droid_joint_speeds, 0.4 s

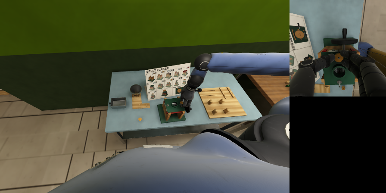R joints 73 71 -96 132 -77 -20 -21, 472 -393 171, 1 -1 -100, -99 17 -1, 16, tips 0 -19 176, 15 16 177, -15 22 178. Torso joints 923. Base. Camera 122 -24 891, 53 -11 -84, -20 -98 -1

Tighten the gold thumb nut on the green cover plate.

[0.01, 0.01, 0.00, 0.01, -0.01, 0.01, -0.01, 0.88, 0.000, -0.015, 0.003, 0.000, 0.005, -0.002, 0.000, 0.028, 0.007, 0.000, 0.000, 0.000, 0.000]
